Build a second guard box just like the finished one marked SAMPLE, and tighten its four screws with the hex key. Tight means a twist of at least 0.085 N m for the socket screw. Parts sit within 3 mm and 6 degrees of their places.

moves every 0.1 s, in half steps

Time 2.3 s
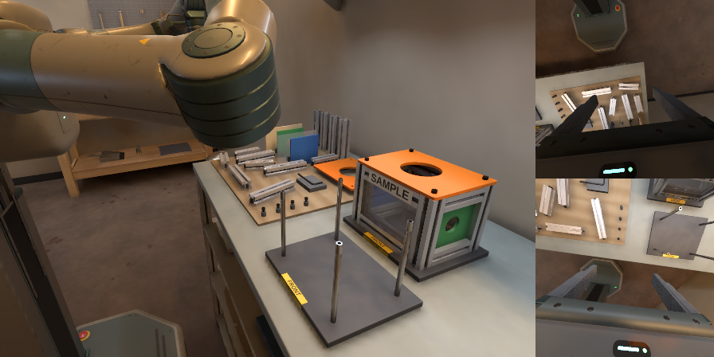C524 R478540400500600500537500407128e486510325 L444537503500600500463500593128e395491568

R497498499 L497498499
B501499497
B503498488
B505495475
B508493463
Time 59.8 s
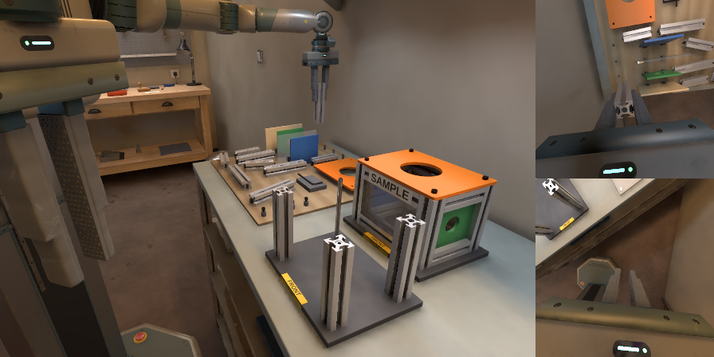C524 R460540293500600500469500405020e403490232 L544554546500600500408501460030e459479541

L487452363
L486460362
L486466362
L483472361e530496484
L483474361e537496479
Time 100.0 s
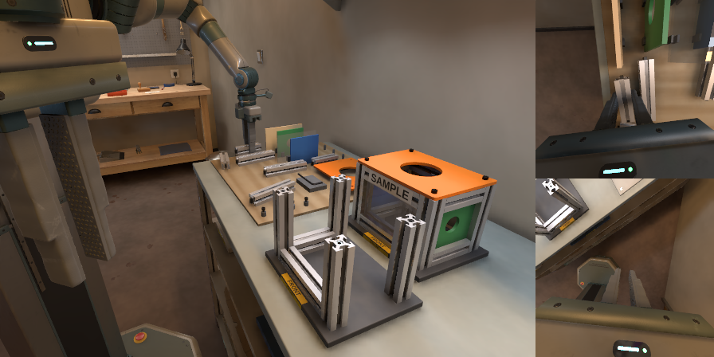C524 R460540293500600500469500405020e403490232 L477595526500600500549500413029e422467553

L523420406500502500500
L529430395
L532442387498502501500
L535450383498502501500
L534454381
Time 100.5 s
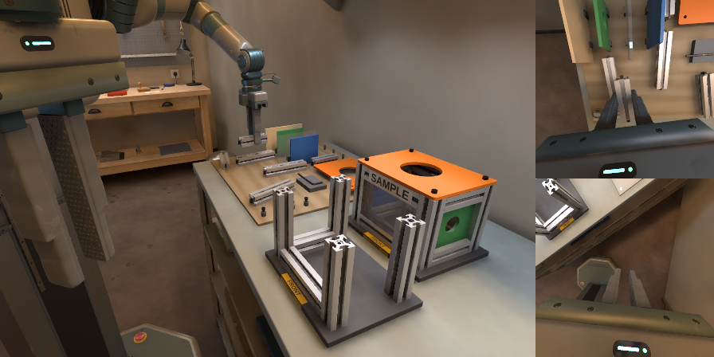C524 R460540293500600500469500405020e403490232 L484580504500600500547500412029e428470552

L535456379500502500500
L535460379
L538462380500502500500
L538464380
L537466378499502498500
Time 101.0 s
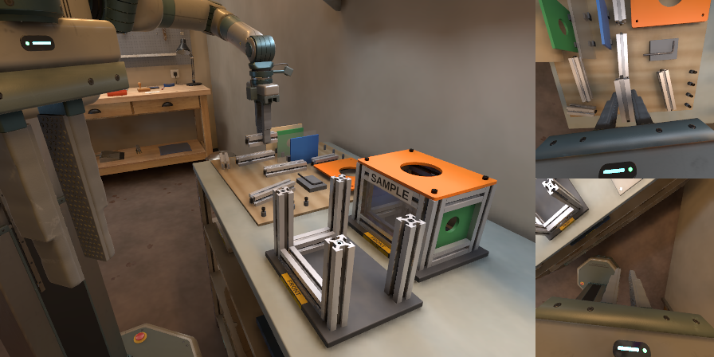C524 R460540293500600500469500405020e403490232 L492572477500600500546501411029e449480546

L536468376
L535470372500502500500e620540426
L534470371498502501500
L536472370
L537476373500504500500
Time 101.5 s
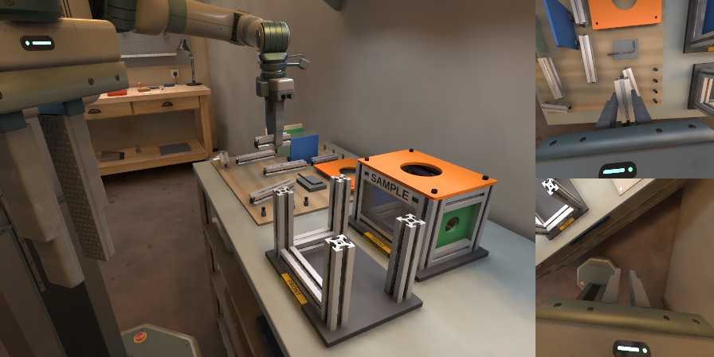C524 R460540293500600500469500405020e403490232 L500566452500600500545500411029e474489529

L539478377
L539478377499502498500
L539478377e587514386
L539478377499502498500e580508385
L539480377e574502381
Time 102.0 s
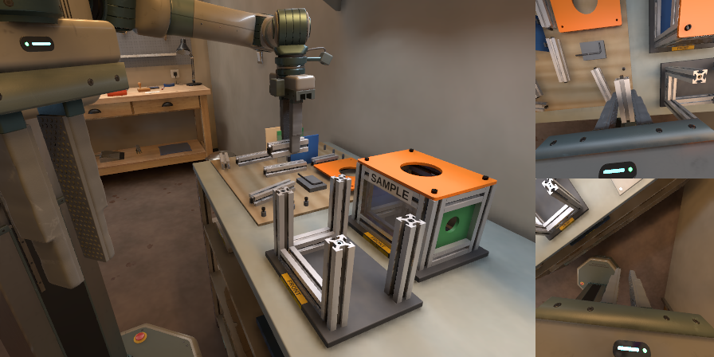C524 R460540293500600500469500405020e403490232 L510561422500600500544500410029e495494505

L538482375
L535484374497502499500
L535486374
L534486377499502498500
L536486376499502498500
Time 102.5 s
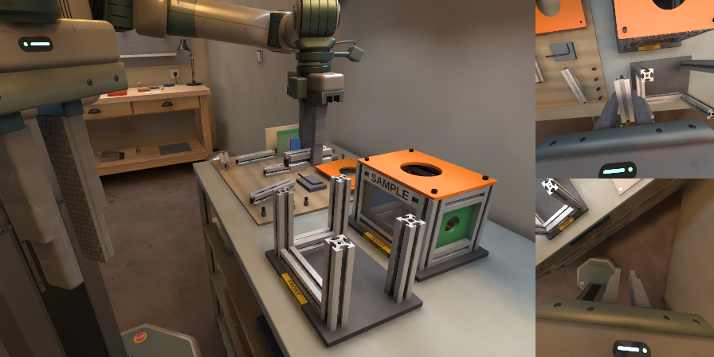C524 R460540293500600500469500405020e403490232 L519558394500600500542500409029e508495478

L538486375
L538488375499502498500
L536488376
L539492377499504498500
L541496376
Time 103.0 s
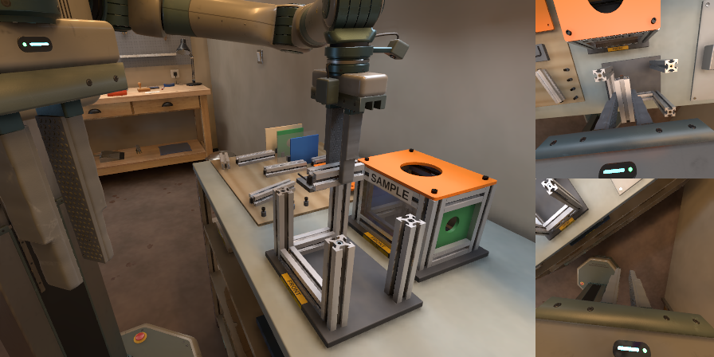C524 R460540292500600500469500405020e403490232 L528556365499600501541501409029e512493449

L542502378
L539508382
L533516402
L524524428
L514518463
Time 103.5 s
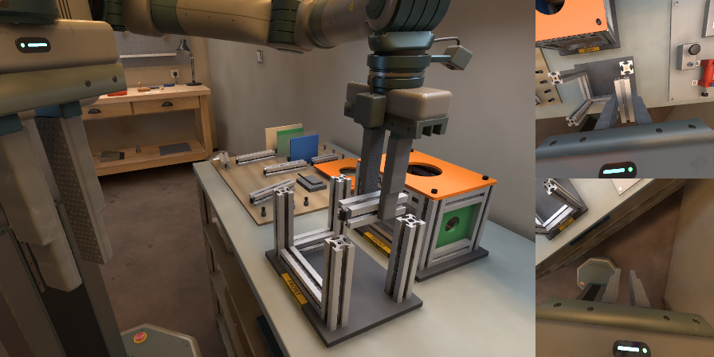C524 R460540292500600500469500405020e403490232 L535558342499600501540501408029e510493422

hold
L503500501
L500498504497500499500
L499498503
hold
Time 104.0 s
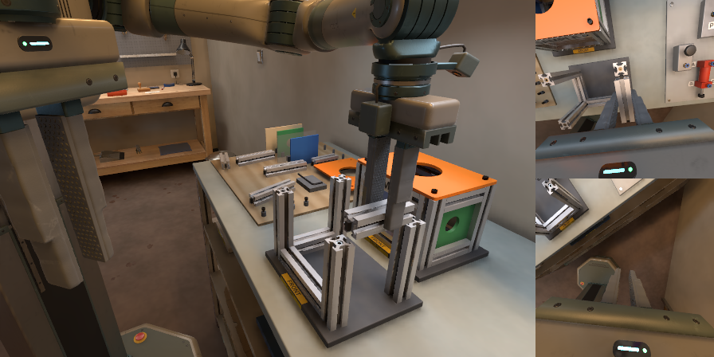C524 R460540293500600500469500405020e403490232 L537560339500600500540499408029e509493420

hold
hold
L499498507
hold
L499498507
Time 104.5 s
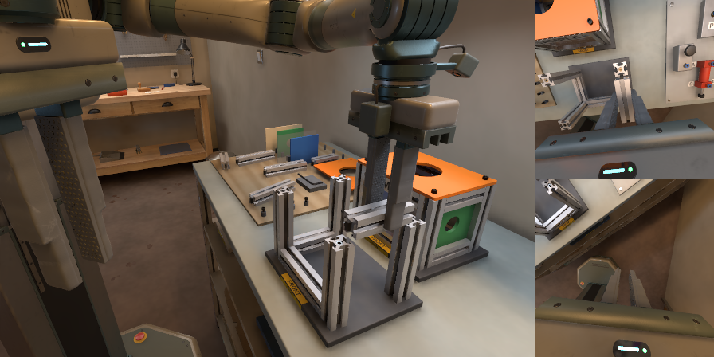C524 R460540292500600500469500405020e403490232 L537560339500600499540499408029e509493421

hold
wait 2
L500500504
L500504504
L500506504
L498508505
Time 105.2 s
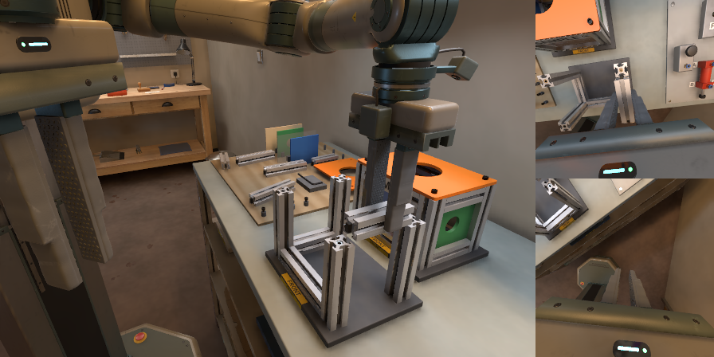C524 R460540292500600500469500405020e403490232 L537561340500600500540499408029e509494421

L498510505
L497510503
L497510503
L497510503
L497510503
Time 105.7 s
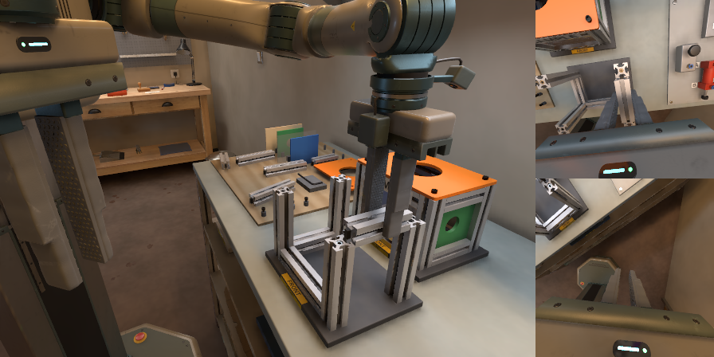C524 R460540292500600500469500405020e403490232 L537564340500600500540500408029e509495421

L497510503
L497510503
L496508502
L497506503
hold
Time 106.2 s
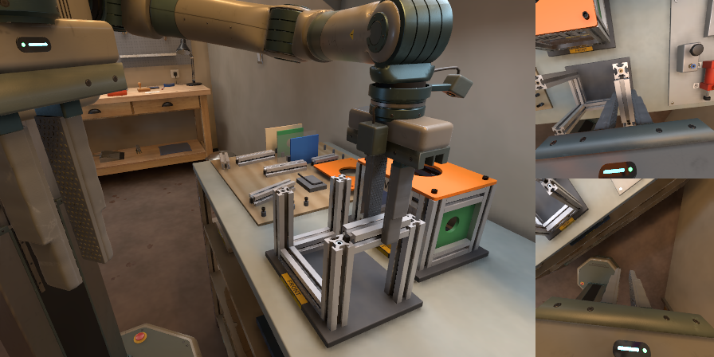C524 R460540292500600500469500405020e403490232 L537566340500600499540499408029e509497421

hold
hold
L498522505
L498546505
L497574503
L496590502
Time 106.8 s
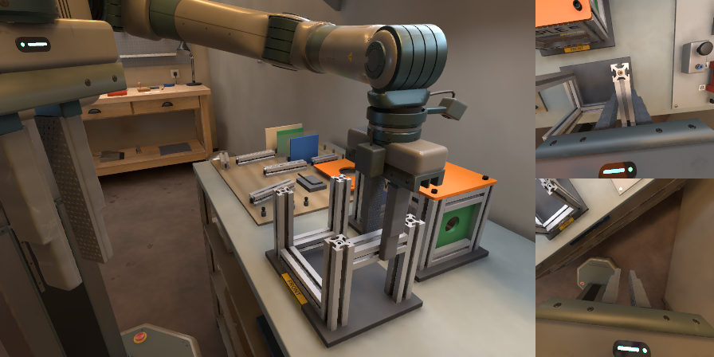C524 R460540292500600500469500405020e403490232 L537575340500600499540499408029e508501421

L497598499
L497600499
L499594498
L498584501
L499564503
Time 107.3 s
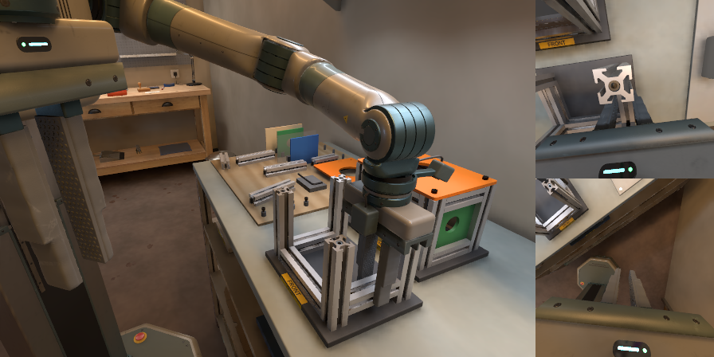C524 R460540292500600500469500405020e403490232 L537595339500600500540500408029e503512417

L500542504
L500520504
L497506503500500500500
hold
hold
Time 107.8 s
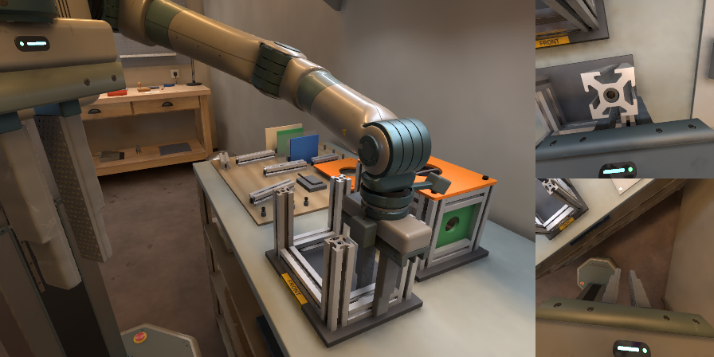C524 R460540293500600500469500405020e403490232 L537600339500600500540500408029e502514415

L497502503500500500515
L498498505
L498474505
L496442506
L495408504
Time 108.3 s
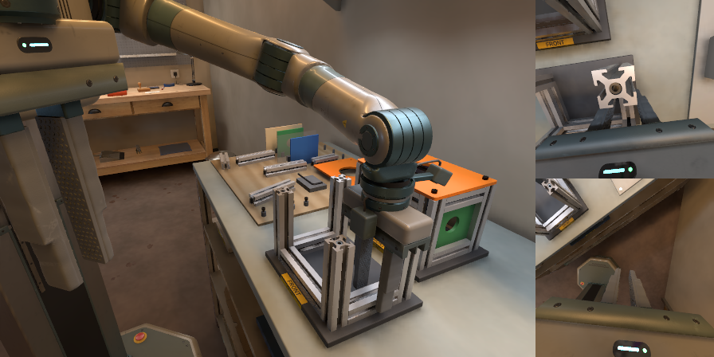C524 R460540292500600500469500405020e403490232 L537595340500600500540500408044e503512417

L496386506
L496374511
L496372521
L492382545
L489396573
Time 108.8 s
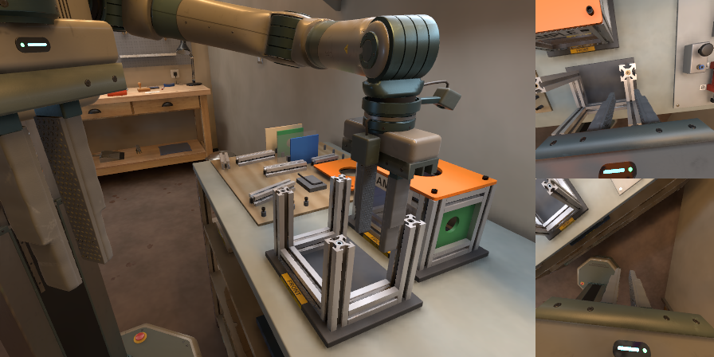C524 R460540292500600500469500405020e403490232 L536569344501600500540499408044e509499425

L484416600
L478434617
L474456628
L474472632
L472486633
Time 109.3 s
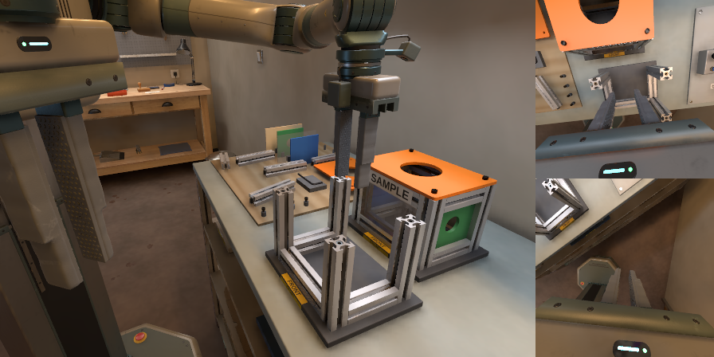C524 R460540293500600500469500405020e403490232 L532557367501600499540499408044e512494451

L471492636
L471500636501502502500e480496625
L473506635
L475514634
L475518634
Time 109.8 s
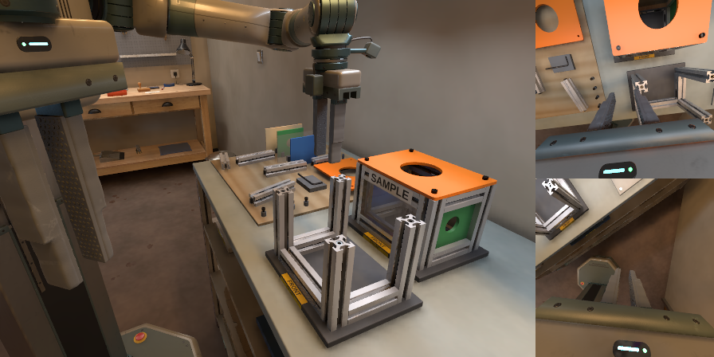C524 R460540293500600500469500405020e403490232 L526558399501600499539499408044e507493480

L475520634
L474524632
L476524632
L475524630
L476524627e431490599
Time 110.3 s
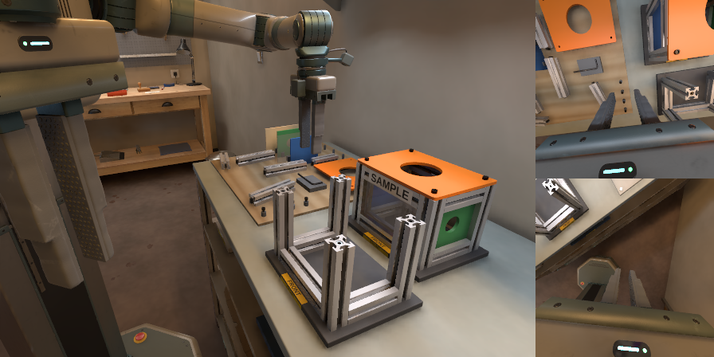C524 R460540293500600500469500405020e403490232 L522562426501600499539499408044e494494507

L474530626503502501500e428486594
L474534626
L472538627
L472538627
L473540624
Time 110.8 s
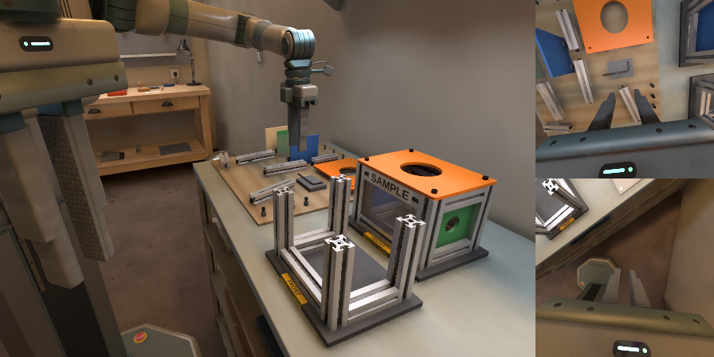C524 R460540293500600500469500405020e403490232 L516570454500600500538500408044e476491528

L475544623
L476550621500500500500
L478558617
L481562609
L485558588
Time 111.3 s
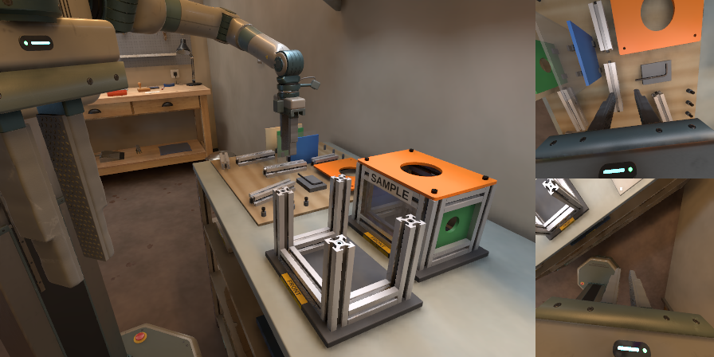C524 R460540293500600500469500405020e403490232 L511582480500600500538500408044e458486540

L489550562
L492532532
hold
L496502502
hold
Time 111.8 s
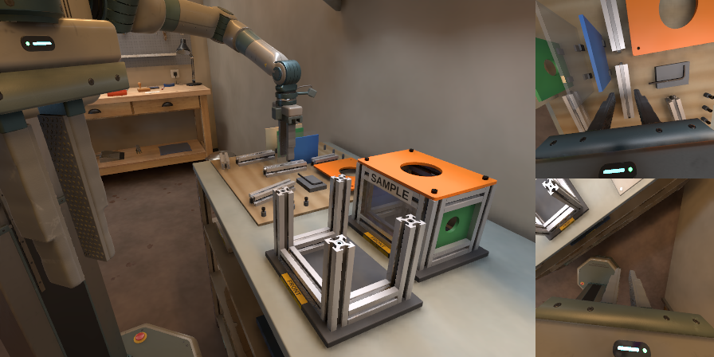C524 R460540293500600500469500405020e403490232 L510590488500600500538500408044e455486542

hold
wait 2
L499498498
L498498496
hold
hold
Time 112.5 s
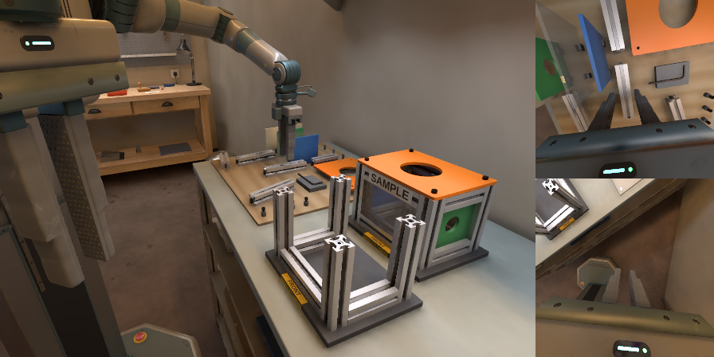C524 R460540293500600500469500405020e403490232 L510590488500600500538500408044e455486542

hold
L497518497
L495538498
L496552500
L496552502
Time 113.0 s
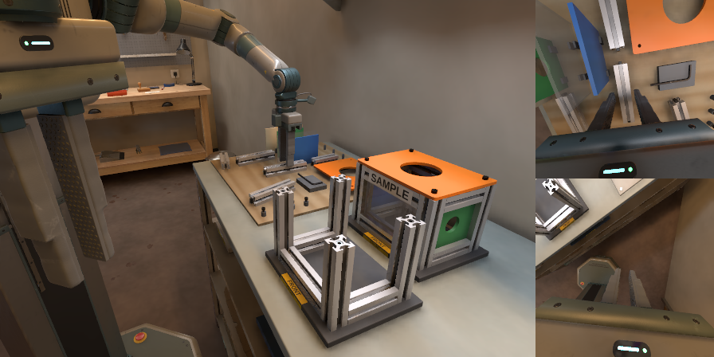C524 R460540293500600500469500405020e403490232 L510596488500600500538500408044e456488541

L496542502
L496528502
L498514501
hold
hold
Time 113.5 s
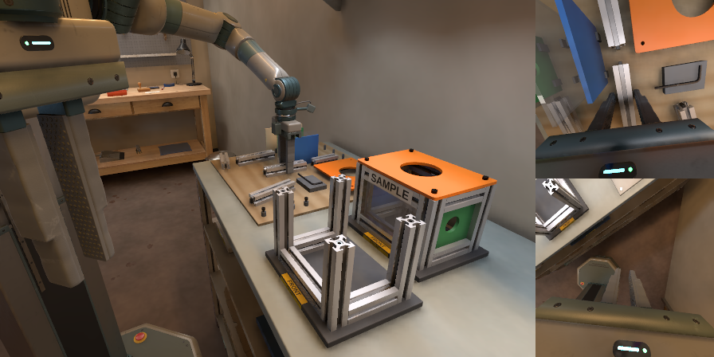C524 R460540293500600500469500405020e403490232 L510602488500600500538500408044e458490540

L497498499500500500474
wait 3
L497498499
hold
hold
L498474496
L499446492500504500500
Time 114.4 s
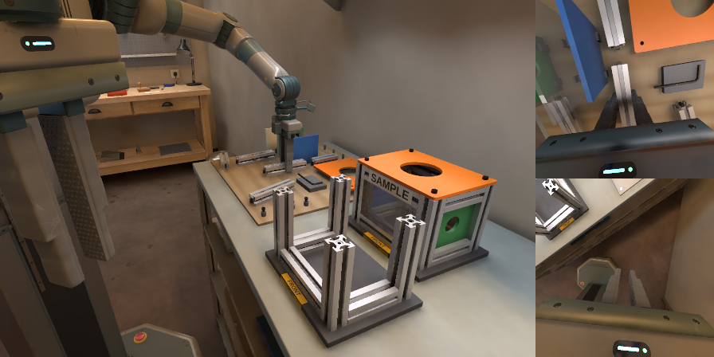C524 R460540293500600500469500405020e403490232 L510600488500600500538500408029e458490540

L504414479500510500500
L506398464500520500500
L512392444500530500500
L515396425500538500500e536490482
L519406410500542500500
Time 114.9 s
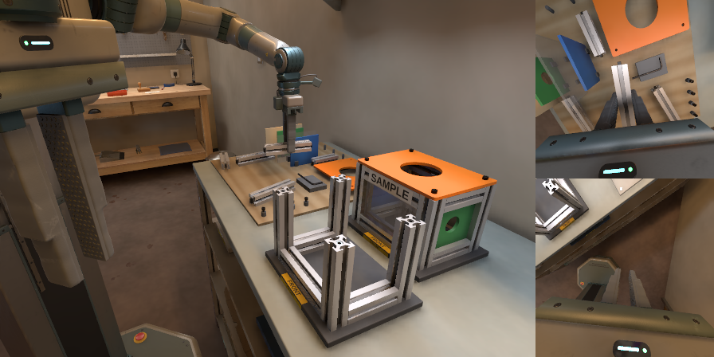C524 R460540293500600500469500405020e403490232 L512580479500600500522500403029e459486540

L523416400500544500500
L524430393501544502500
L526440387501544502500
L529446384500544500500
L528450382500544500500
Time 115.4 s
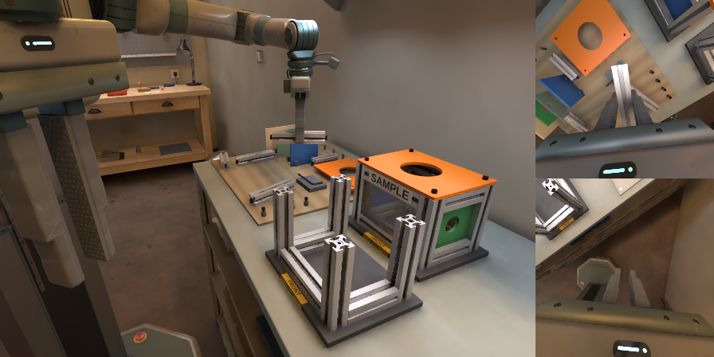C524 R460540293500600500469500405020e403490232 L519564453500600500485500401029e475488528

L529454379499544498500
L526460378500544500500
L527466376500544500500e584502399
L530470377500544500500e580496391
L534476375497544499500
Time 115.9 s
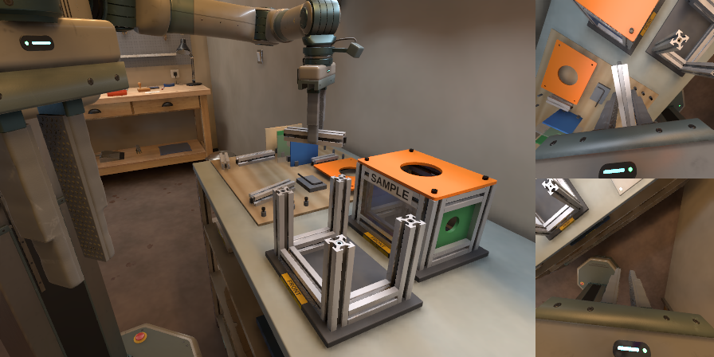C524 R460540293500600500469500405020e403490232 L526556426500600501453500412029e494490507

L534480375497544499500
L531482374499544498500
L531482374499544498500
L529486375499544498500
L527492376499544498500
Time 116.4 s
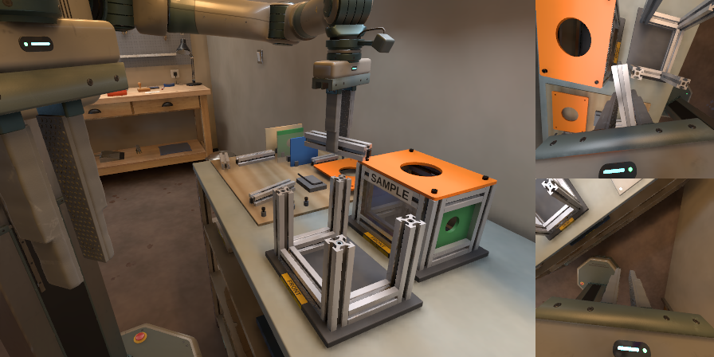C524 R460540293500600500469500405020e403490232 L533553398499600500426500433029e507489482

L528496378499544498500
L530500377499542498500
L531510379499538498500
L527520385499530498500
L521530410499520498500
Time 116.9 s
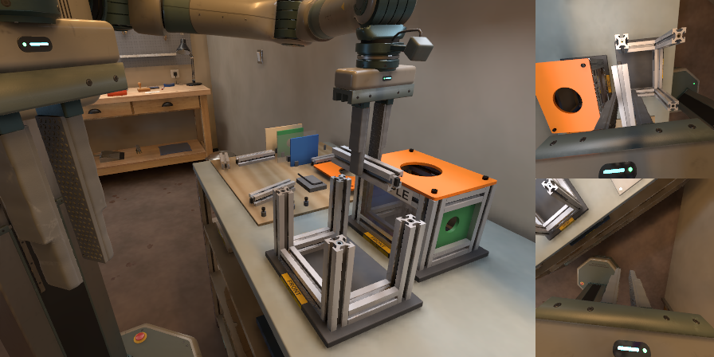C524 R460540292500600500469500405020e403490232 L540556371499600501410500457029e513490453

L513534437
L508526470497504497500
L502512490
hold
L499498503500500500500
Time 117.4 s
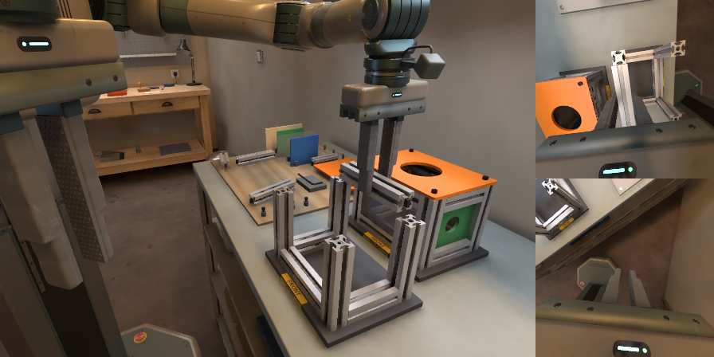C524 R460540293500600500469500405020e403490232 L542560364500600500408500460029e513492445

L499498503
hold
hold
hold
L498496505
L499496507
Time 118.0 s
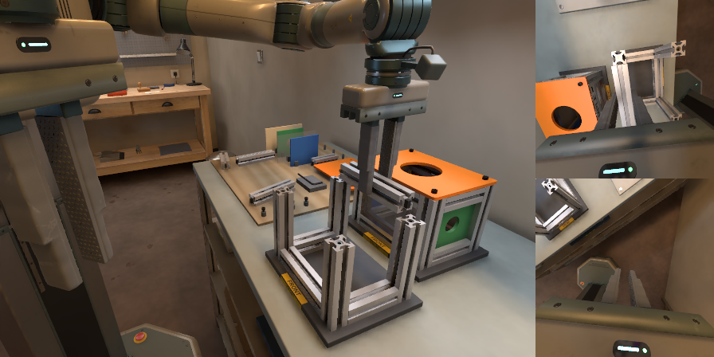C524 R460540292500600500469500405020e403490232 L542560364500600500408500460029e513492445

L499496507
hold
hold
hold
L497500503
L497502503
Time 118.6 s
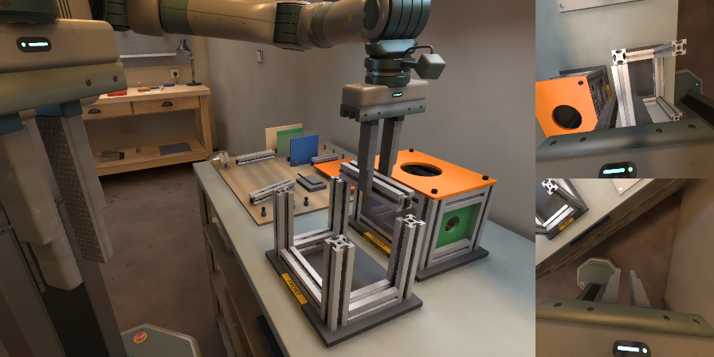C524 R460540292500600500469500405020e403490232 L542560365500600500408500460029e513492445

L499506503
L499510503
L499510503
L499510503
L498510501
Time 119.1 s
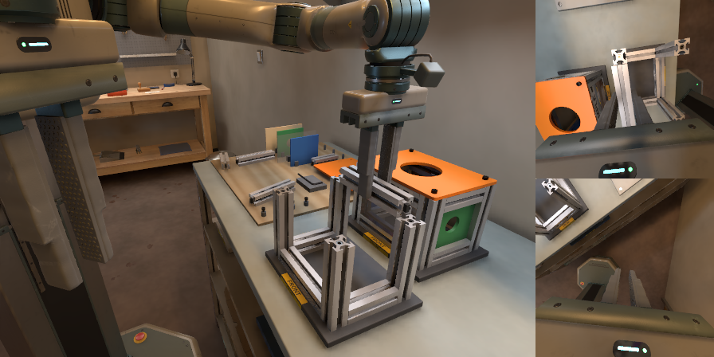C524 R460540292500600500469500405020e403490232 L542563365500600500408500460029e512493445

L496510502
L497510503
L497508503
L497508503
L497510503
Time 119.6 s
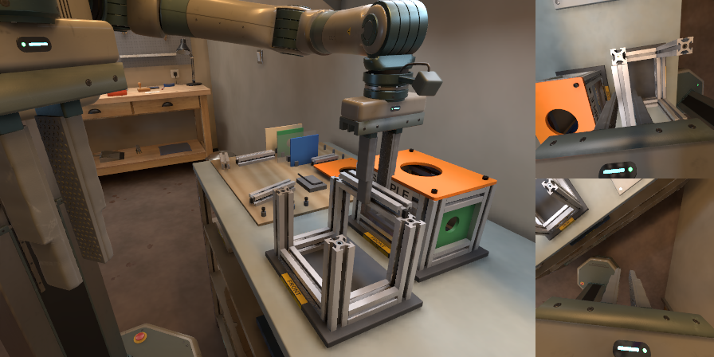C524 R460540292500600500469500405020e403490232 L542565365500600500408500460029e512495445

L497508503
hold
L499500503
hold
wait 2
L497520503
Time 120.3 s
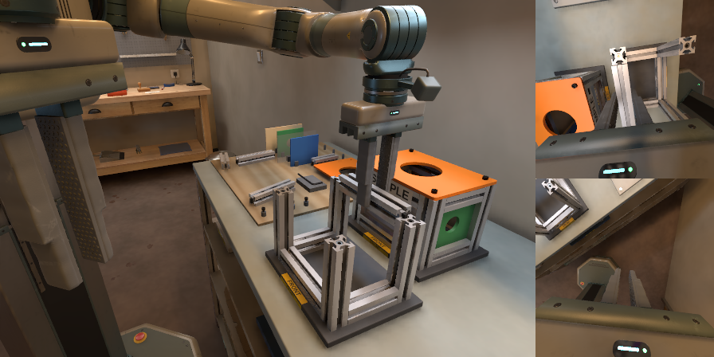C524 R460540292500600500469500405020e403490232 L542567365500600500408500460029e512496445

L497546503
L497576503
L498590501
L499598498
L499598498
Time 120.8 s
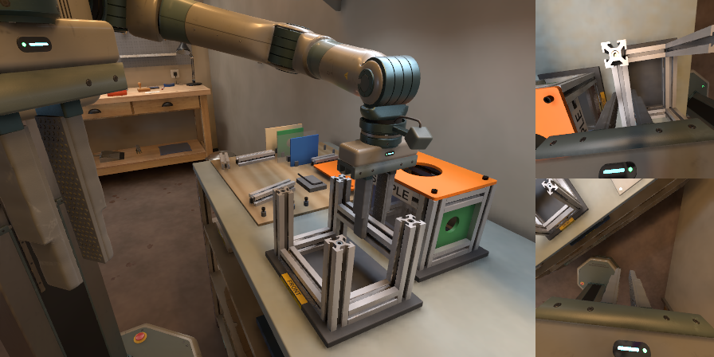C524 R460540292500600500469500405020e403490232 L542585365500600500408500460029e510504443

L500590500
L500578500
L501560502
L498540501
L498520501
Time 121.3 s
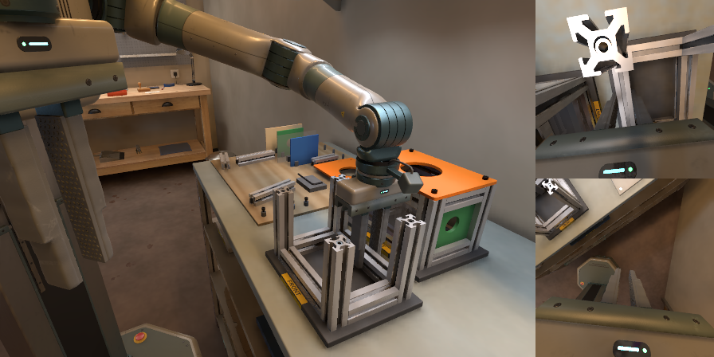C524 R460540293500600500469500405020e403490232 L542599365500600500408500460029e507513441

hold
hold
L496500502500500500515
L496494502
L496472502
L495442504
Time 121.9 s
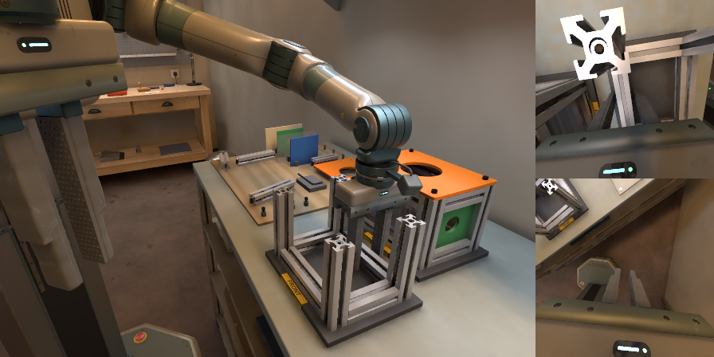C524 R460540292500600500469500405020e403490232 L542599364500600500408500460044e507513440

L495408504
L494384507
L497370512500502500500
L496370521501506502500
L492382545501512502500
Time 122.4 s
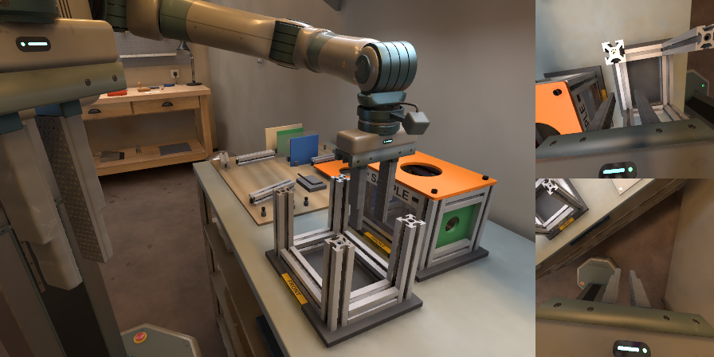C524 R460540292500600500469500405020e403490232 L541575366501600500408501461044e511500446

L488398571501518502484
L485418597501526502500
L482434616501534502500
L481450627501538502500
L480460632501538502500
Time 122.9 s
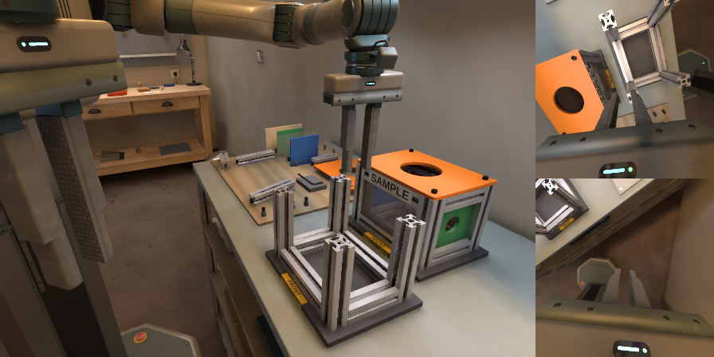C524 R460540293500600500469500405020e403490232 L539558383501600500402501478028e511490467

L481470634501538502500e471474621
L479478634501538502500
L479486634501538502500
L478490635501538502500
L477496638501538502500
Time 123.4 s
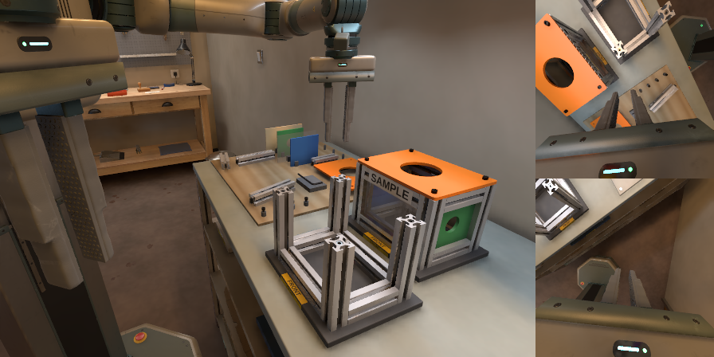C524 R460540293500600500469500405020e403490232 L535553412501600500400501507028e502486495

L475502639501538502500
L476504636501538502500
L476506632501538502500
L478508631501538502500
L478510631502536499500
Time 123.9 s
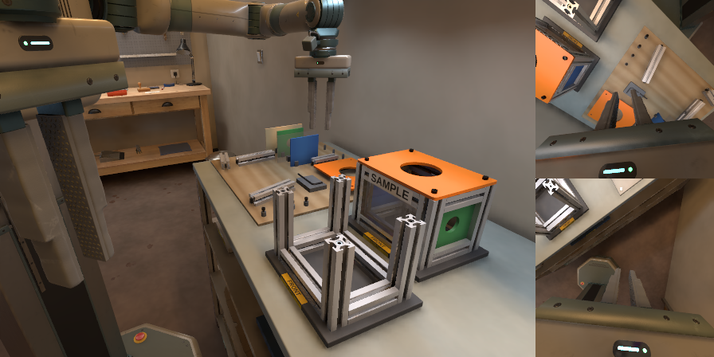C524 R460540293500600500469500405020e403490232 L529554445500600500408500539028e486485519

L477512633502536499500e418482581
L474514632500538500500
L473516635501538502500
L473518635500538500500
L475518634502538499500
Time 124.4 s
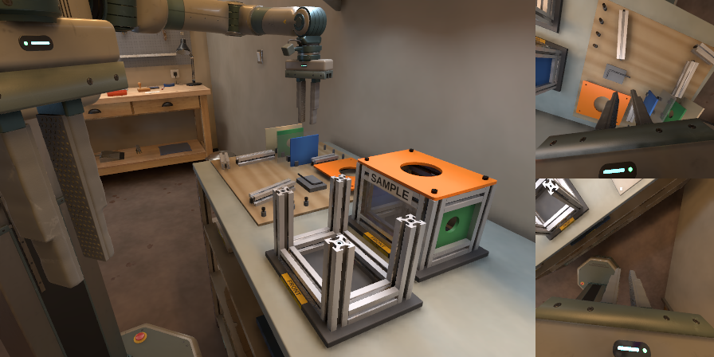C524 R460540293500600500469500405020e403490232 L524557475500600500423500564028e465482536

L478518631502538499500
L477520629502538499500
L475524630500538500500
L475526630500536500500
L475528630502536499500
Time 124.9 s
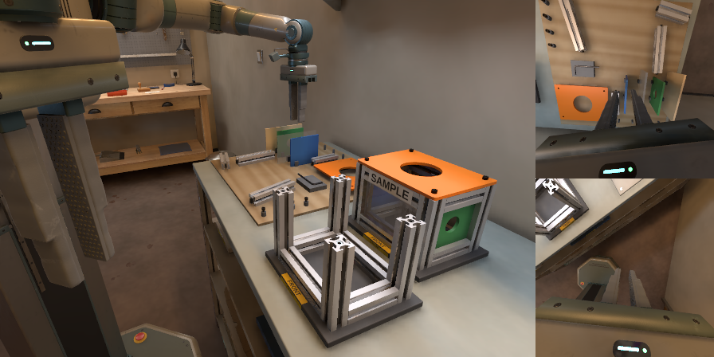C524 R460540293500600500469500405020e403490232 L520563504500600499444501583028e447478546

L477530629502530499500
L479532624502524499500
L483532602502516499500
L487530574
L493518543502504499500
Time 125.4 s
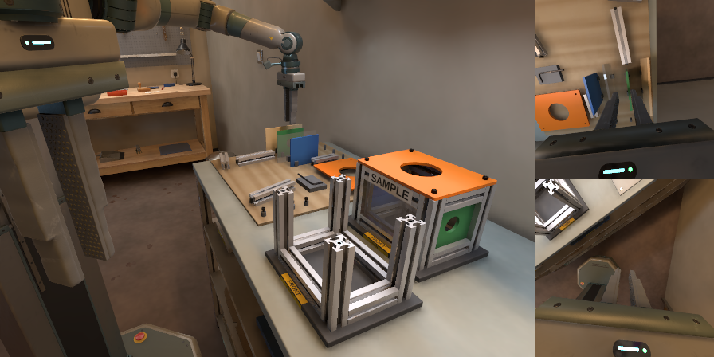C524 R460540293500600500469500405020e403490232 L516570528500600500459500591028e437475550

hold
hold
hold
hold
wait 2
L496498495
